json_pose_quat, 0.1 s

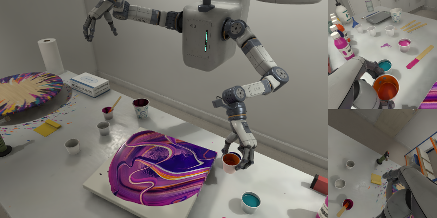R 484 -233 407, 0 0 -100, 97 -23 0, 96, tips 15 -12 123, 21 106 124, 4 106 125, -13 107 122, -28 104 102. L 526 414 107, 40 -11 -91, -26 -97 0, 44, tips 15 -15 124, 24 -74 125, 6 -72 125, -10 -42 57, -22 -41 52. Camera 1089 591 683, -64 -53 -55, -63 78 -2
{"right": {"position": [0.484, -0.233, 0.407], "rotation": [0.000, -0.785, -0.619, 0.001], "gripper": 0.096, "thumb": [0.015, -0.012, 0.123], "index": [0.021, 0.106, 0.124], "middle": [0.004, 0.106, 0.125], "ring": [-0.013, 0.107, 0.122], "little": [-0.028, 0.104, 0.102]}, "left": {"position": [0.526, 0.414, 0.107], "rotation": [0.027, 0.968, -0.129, 0.212], "gripper": 0.044, "thumb": [0.015, -0.015, 0.124], "index": [0.024, -0.074, 0.125], "middle": [0.006, -0.072, 0.125], "ring": [-0.010, -0.042, 0.057], "little": [-0.022, -0.041, 0.052]}}

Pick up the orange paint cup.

{"left": {"gripper": 0.029, "thumb": [0.015, -0.023, 0.124], "index": [0.024, -0.070, 0.125], "middle": [0.006, -0.069, 0.124], "ring": [-0.010, -0.043, 0.057], "little": [-0.021, -0.041, 0.052]}}
